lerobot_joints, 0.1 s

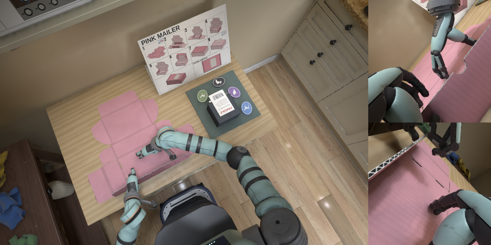R joints 47 19 -50 74 86 -66 -19, 463 28 883, 1 4 -100, 16 99 4, 81, tips 13 -11 102, 18 89 104, 5 88 105. L joints 3 23 -33 127 17 -83 58, 383 123 927, 24 -4 -97, -96 16 -25, 18, tips 11 -19 91, 14 -62 92, 5 -37 62. Torso joints 350. Base. Camera 262 -54 1940, 24 -12 -96, -45 -89 0
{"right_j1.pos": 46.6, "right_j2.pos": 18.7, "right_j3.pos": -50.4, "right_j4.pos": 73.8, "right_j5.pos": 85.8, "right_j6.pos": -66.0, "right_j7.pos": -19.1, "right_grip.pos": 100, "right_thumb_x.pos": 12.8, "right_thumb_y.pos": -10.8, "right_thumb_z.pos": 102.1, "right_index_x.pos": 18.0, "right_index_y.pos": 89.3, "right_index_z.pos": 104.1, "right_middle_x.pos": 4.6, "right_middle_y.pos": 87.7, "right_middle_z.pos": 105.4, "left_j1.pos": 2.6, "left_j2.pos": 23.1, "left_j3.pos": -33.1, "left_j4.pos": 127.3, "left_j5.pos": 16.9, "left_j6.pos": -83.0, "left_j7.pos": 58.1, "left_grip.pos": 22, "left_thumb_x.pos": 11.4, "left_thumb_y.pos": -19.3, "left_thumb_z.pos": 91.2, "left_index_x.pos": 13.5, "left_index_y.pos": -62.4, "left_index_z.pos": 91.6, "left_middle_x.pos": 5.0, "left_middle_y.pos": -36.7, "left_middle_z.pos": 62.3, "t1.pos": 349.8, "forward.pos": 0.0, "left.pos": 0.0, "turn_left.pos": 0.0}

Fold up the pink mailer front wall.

{"right_j1.pos": 46.2, "right_j2.pos": 18.2, "right_j3.pos": -50.6, "right_j4.pos": 72.3, "right_j5.pos": 85.6, "right_j6.pos": -65.6, "right_j7.pos": -20.1, "right_grip.pos": 89, "right_thumb_x.pos": 15.7, "right_thumb_y.pos": -6.1, "right_thumb_z.pos": 103.1, "right_index_x.pos": 17.8, "right_index_y.pos": 89.0, "right_index_z.pos": 104.3, "right_middle_x.pos": 3.8, "right_middle_y.pos": 82.6, "right_middle_z.pos": 107.3, "left_j1.pos": -0.2, "left_j2.pos": 23.4, "left_j3.pos": -34.3, "left_j4.pos": 130.6, "left_j5.pos": 14.8, "left_j6.pos": -83.7, "left_j7.pos": 58.7, "left_grip.pos": 24, "left_thumb_x.pos": 12.7, "left_thumb_y.pos": -18.1, "left_thumb_z.pos": 91.1, "left_index_x.pos": 13.7, "left_index_y.pos": -62.8, "left_index_z.pos": 91.8, "left_middle_x.pos": 5.0, "left_middle_y.pos": -37.1, "left_middle_z.pos": 62.1, "t1.pos": 349.8, "forward.pos": -0.1, "left.pos": 0.0, "turn_left.pos": 0.0}
